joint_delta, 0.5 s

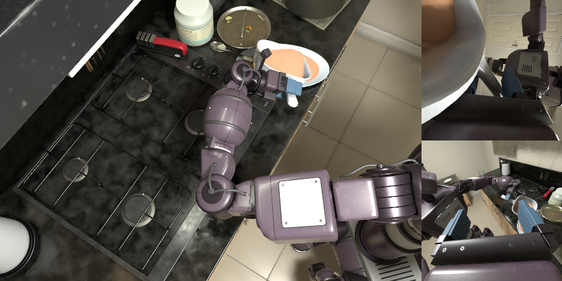R joints 65 40 -7 100 -48 80 -29, 504 -108 519, -34 93 -15, 94 34 -1, 94. L joints 23 70 -19 106 -40 83 -5, 455 297 191, -30 -88 -36, -33 -26 91, 44. Torso joints 275. Camera -48 628 1130, 40 -6 -92, -23 -97 -3

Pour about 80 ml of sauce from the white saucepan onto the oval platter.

R499500501502500500500500 L494500509505496494483491
